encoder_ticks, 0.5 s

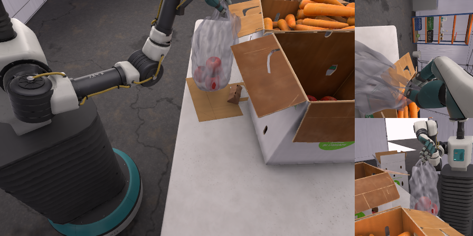R joints 81 -7 86 19 -105 -69, 696 -132 398, 67 -20 -71, 29 96 0, 0, tips 21 43 124, 22 50 126, 7 48 126, -12 47 122, -27 49 110. Torso joints 218. Camera 150 -705 784, 33 52 -79, 85 -53 0
2972,1974,3022,2262,859,1257,0,21,43,124,22,50,126,7,48,126,-12,47,122,-27,49,110,218

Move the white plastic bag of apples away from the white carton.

2909,2033,3175,2425,829,1325,0,19,74,108,19,32,117,5,38,120,-12,48,122,-27,49,110,218
